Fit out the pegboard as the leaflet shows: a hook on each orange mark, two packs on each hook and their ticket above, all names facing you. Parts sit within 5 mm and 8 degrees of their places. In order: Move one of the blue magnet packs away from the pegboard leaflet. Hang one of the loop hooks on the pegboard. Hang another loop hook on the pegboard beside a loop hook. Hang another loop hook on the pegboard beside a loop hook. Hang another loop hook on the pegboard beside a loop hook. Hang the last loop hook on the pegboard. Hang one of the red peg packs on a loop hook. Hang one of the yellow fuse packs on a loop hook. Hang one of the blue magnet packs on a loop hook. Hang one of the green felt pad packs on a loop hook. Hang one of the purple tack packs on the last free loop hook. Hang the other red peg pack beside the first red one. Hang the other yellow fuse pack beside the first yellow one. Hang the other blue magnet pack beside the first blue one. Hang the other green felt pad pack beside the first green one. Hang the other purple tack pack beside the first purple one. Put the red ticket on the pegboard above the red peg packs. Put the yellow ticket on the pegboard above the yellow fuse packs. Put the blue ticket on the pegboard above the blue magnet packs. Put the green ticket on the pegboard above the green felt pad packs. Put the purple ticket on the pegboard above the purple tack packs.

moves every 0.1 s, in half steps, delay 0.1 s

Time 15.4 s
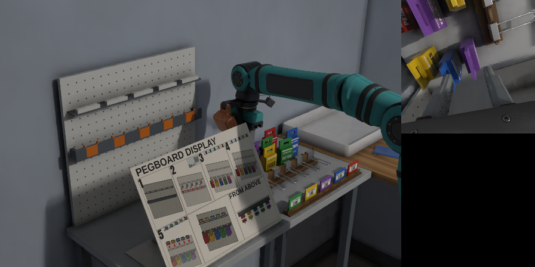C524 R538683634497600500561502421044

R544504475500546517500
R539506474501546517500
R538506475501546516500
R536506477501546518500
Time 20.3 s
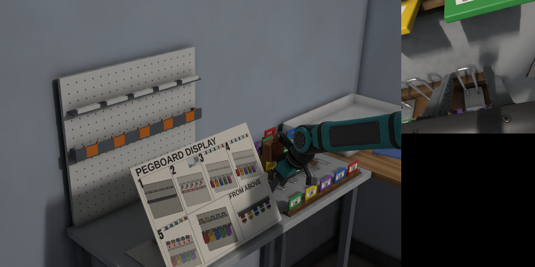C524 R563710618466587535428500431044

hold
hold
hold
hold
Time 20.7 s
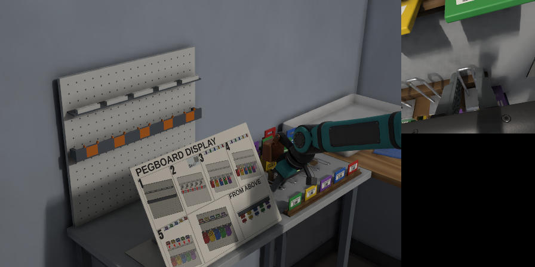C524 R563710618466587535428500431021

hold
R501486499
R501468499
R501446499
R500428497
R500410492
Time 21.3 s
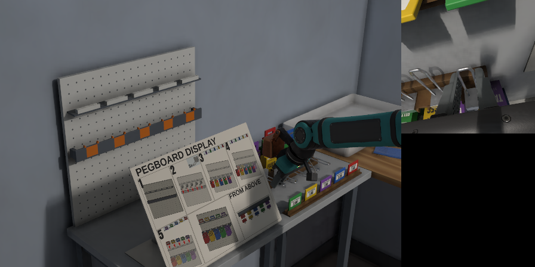C524 R563706618466587535428500431021

R500390480
R499376463
R499368446
R499366432
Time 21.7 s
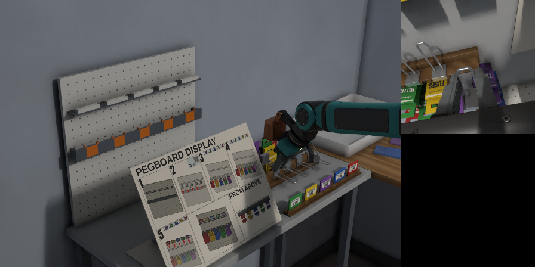C524 R563689615466587535428500431021

R496370424
R490374418
R483376414
R469382414499500499500
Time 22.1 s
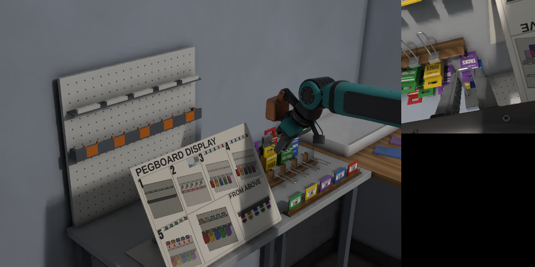C524 R562669604466587535428500431021

R450390416
R426404421
R405416428
R390430433
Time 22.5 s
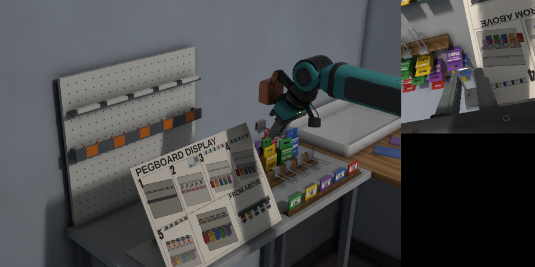C524 R555654592467588535428501431021

R377442440
R370456445
R363468449499500501500
R359478454
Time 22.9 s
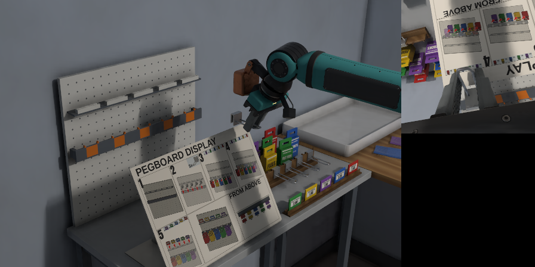C524 R534643582468588535428501431021

R356488457
R356492460
R355496461
R356498462
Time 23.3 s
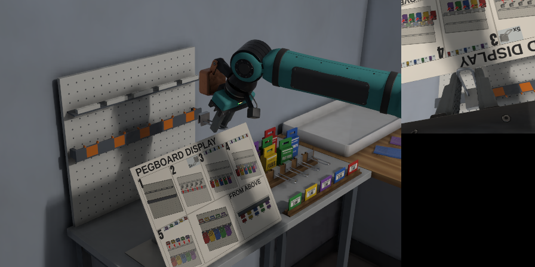C524 R515641576468588535427501431021

R356500462
R356502462499498501500
R358502464
R356504465
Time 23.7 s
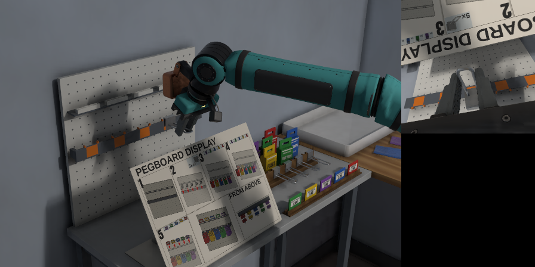C524 R489642570468588534428500431021

R358504466500500500500
R358508469
R358512471500500500500
R365518479
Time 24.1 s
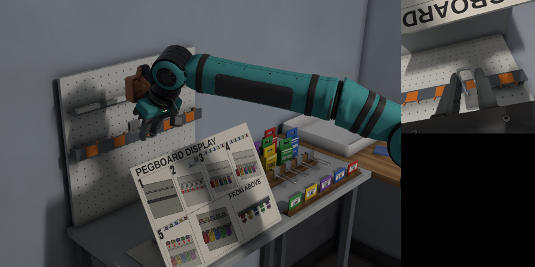C524 R469643565468588534428501431021

R378522485499500501500
R401524493
R428522500
R456516502
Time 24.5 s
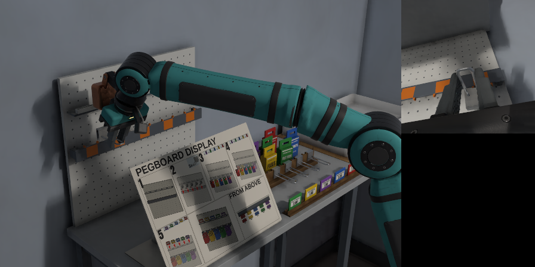C524 R448646562468589534428500431021

R479508502
hold
hold
hold
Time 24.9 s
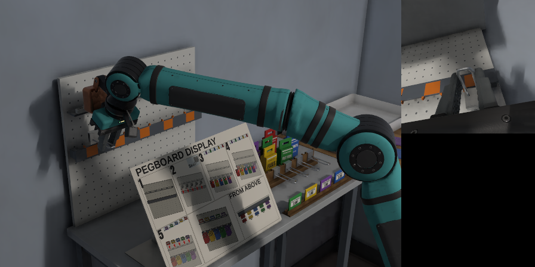C524 R443649563468588534428500431021

hold
hold
hold
R504496501
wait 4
R495500509
R486506517
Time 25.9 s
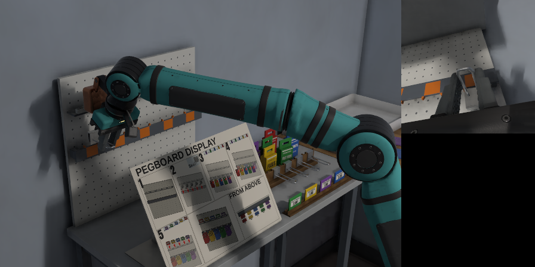C524 R443649563468588534428500431021

R483516520500498500500
R485522516
R492522509
R497522503500500503500
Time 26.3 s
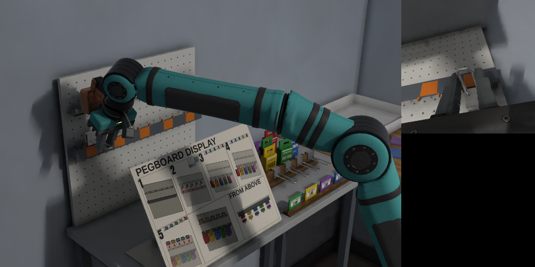C524 R440651566468589533428500430021

R503526500
R504530499
R504532499
R503530500
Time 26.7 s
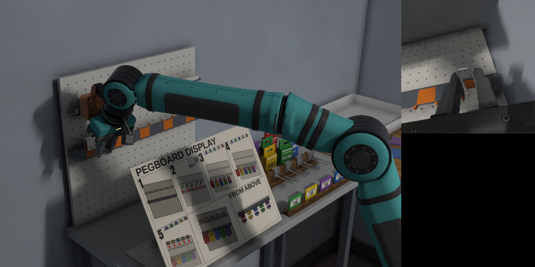C524 R439656566467588533428499430021

R503520500
hold
R504502499
hold
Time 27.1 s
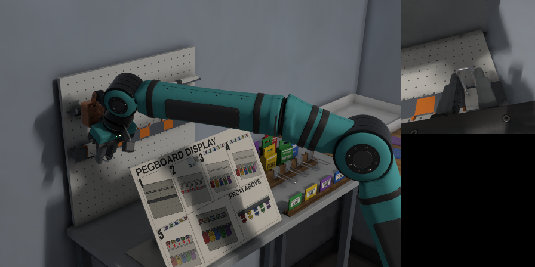C524 R439660566467588533428499430021

hold
hold
R501498499500500500523
hold
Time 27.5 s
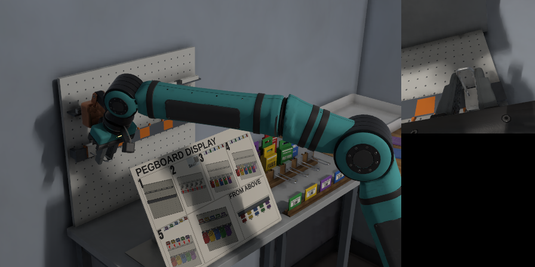C524 R440660566467588534428499430023

R503496500
hold
R507486496
R514470488
R527448481
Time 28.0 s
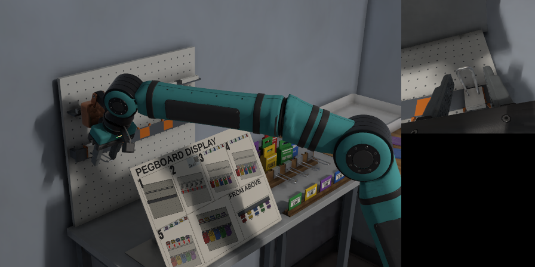C524 R440660566467588534428499430044

R546428478
R572422483
R603426494
R627442507
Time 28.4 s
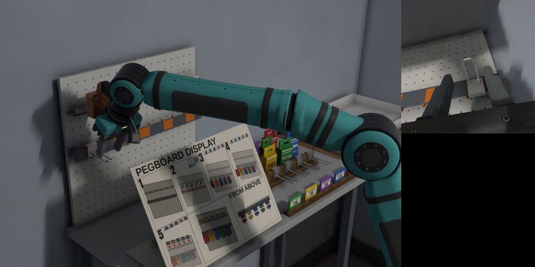C524 R444653564467588534428499430044

R642456518
R647470524
R650478529
R650484532
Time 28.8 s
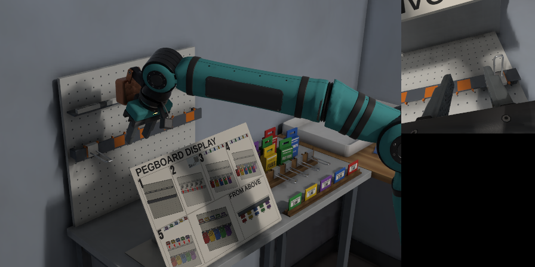C524 R462644565466588534428499430044

R652488534
R650494535
R650500538
R649508539501500499500
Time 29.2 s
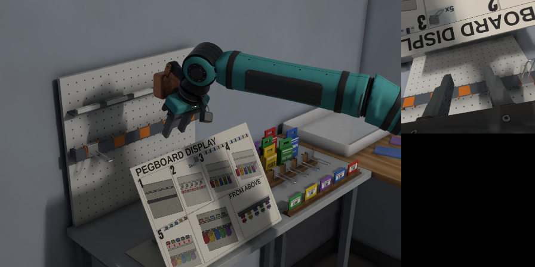C524 R485642570466588533428499430044

R646518542
R643528545
R641538551
R638546554
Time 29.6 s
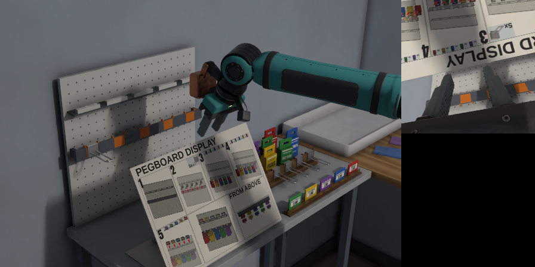C524 R508644576466588534428499430044

R632552557
R628556558
R625560561
R622564564503502500500
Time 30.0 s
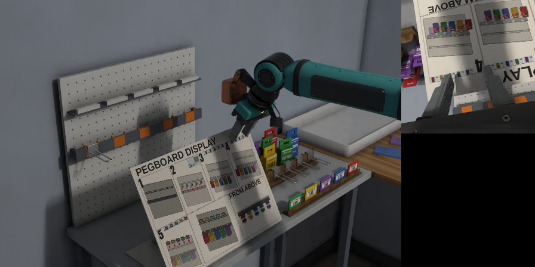C524 R532652586466588534429499430044

R619566567
R614570570
R608576575
R601582579
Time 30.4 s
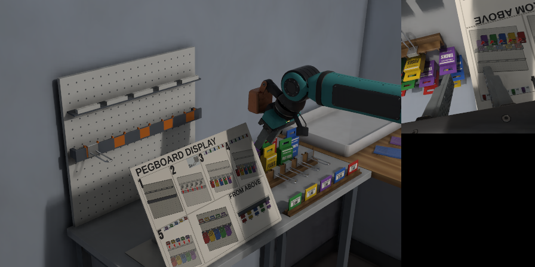C524 R550663597466587534428499430044

R594586584
R587590585
R582594585
R575594578
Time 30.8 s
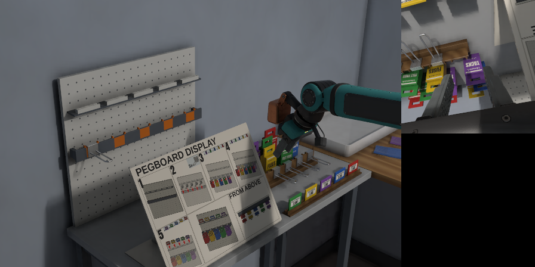C524 R565676609466588534428499430044

R569588567
R556576552
R542560538
R527540524
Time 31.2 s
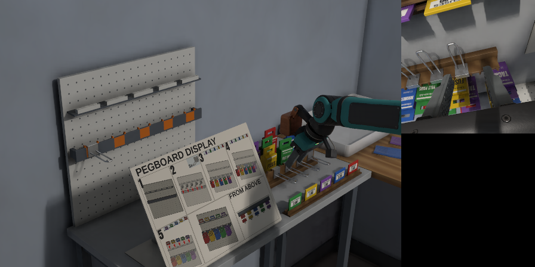C524 R576691621466588534428499430044

R516522510
hold
hold
hold
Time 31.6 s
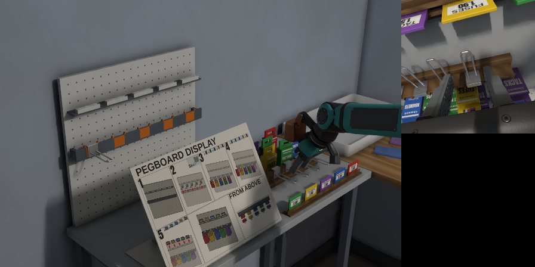C524 R580696624466588535428500431044

hold
hold
hold
R499498499
R497498497
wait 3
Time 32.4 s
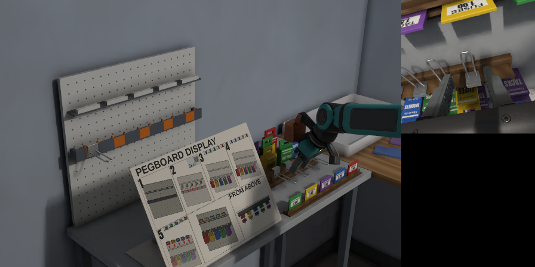C524 R579696624467588535428500431044

R501498499
hold
R500502500
R494516506
R486536514501500501500
R479554522
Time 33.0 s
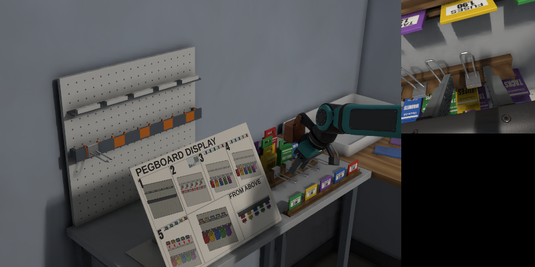C524 R579697624466588535428500431044

R475564526
R478560523
R482550519
R489530512
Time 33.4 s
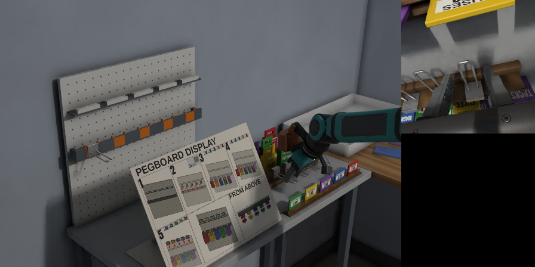C524 R575707628466587535428500431044

hold
hold
hold
hold
R500498500500500500467
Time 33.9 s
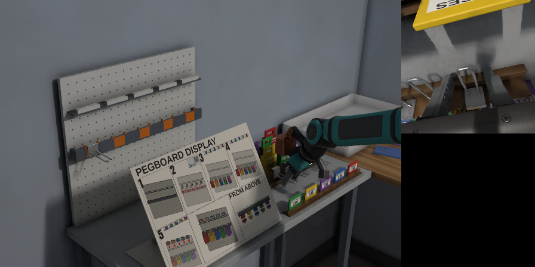C524 R574710629466587535428500431044

hold
hold
hold
hold
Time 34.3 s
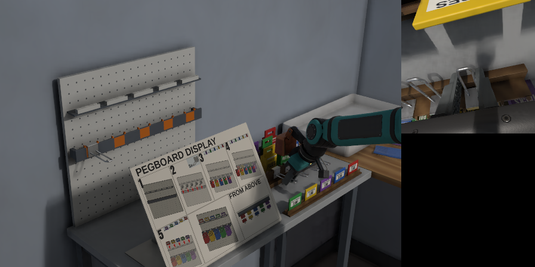C524 R574710630466587535428500431021

hold
R500488497
R500470497
R500446497
R500428497
R497410489
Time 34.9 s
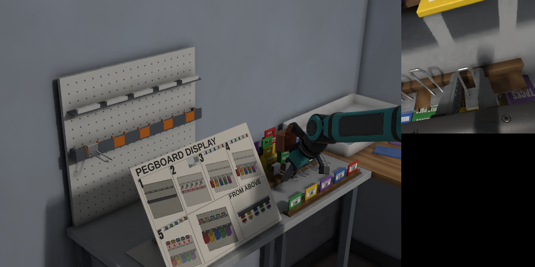C524 R574707629466587535428500431021

R493390476
R485378458
R475372440
R468374427
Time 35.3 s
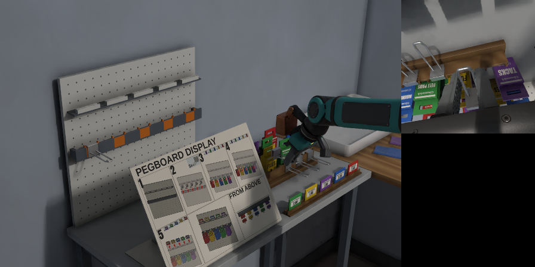C524 R572689626466587535428500431021

R463378417
R460382412
R459386407
R453390408
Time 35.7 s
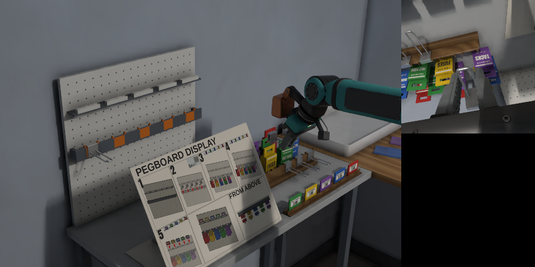C524 R567670613466587536428500431021

R447390408
R436398411
R425404414
R408416423
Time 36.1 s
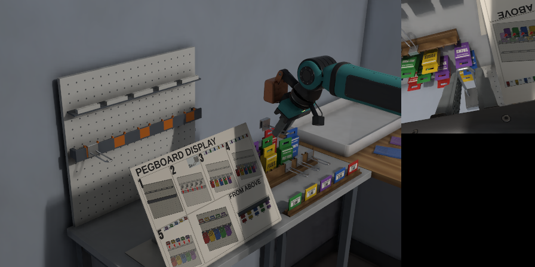C524 R558654599466587536428500431021

R390432433
R373450445497500500500
R362466453
R356478462
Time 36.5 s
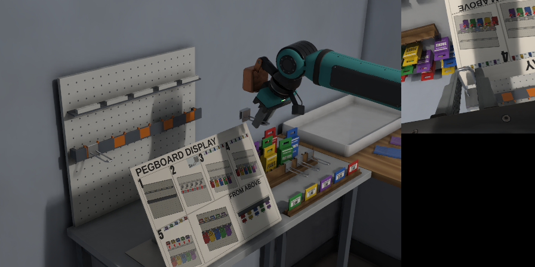C524 R541644589467588535428500431021

R355488466
R354494468500498500500
R354498471
R351500474
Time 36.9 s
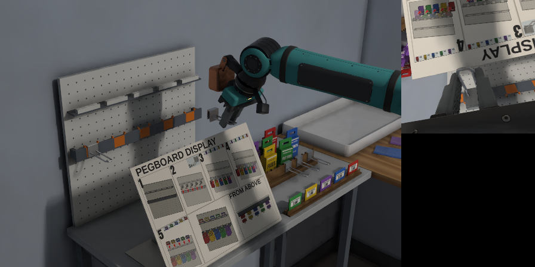C524 R518642584467588535428501431021

R352502474
R351504476
R353506477499500501500
R354508478
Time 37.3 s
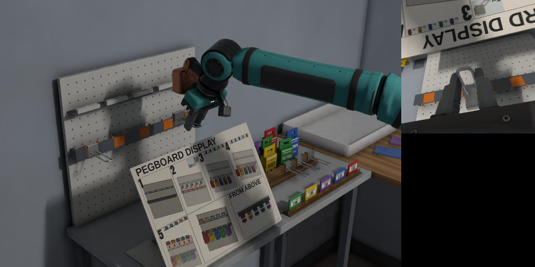C524 R494642580467588535428501431021

R354512481
R363518487
R378524494
R401526499
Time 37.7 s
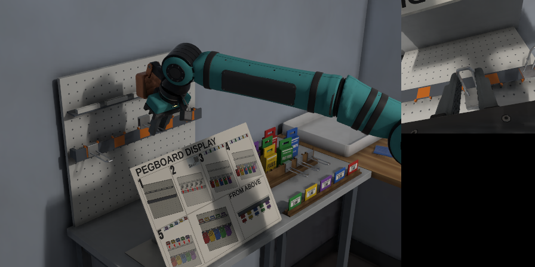C524 R471645577468588534428500431021

R428522503
R453516502
hold
hold
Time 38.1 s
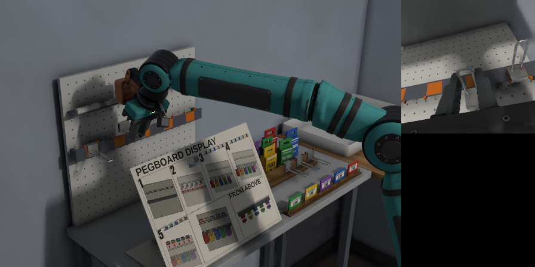C524 R460649578467588534428500431021

R500498500
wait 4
R504496501
hold
hold
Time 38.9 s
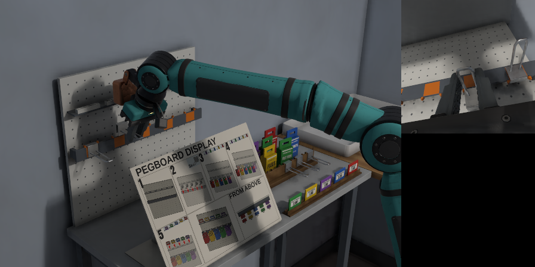C524 R459649578467588534428500431021

R506496500
hold
hold
R493500510
R485506519
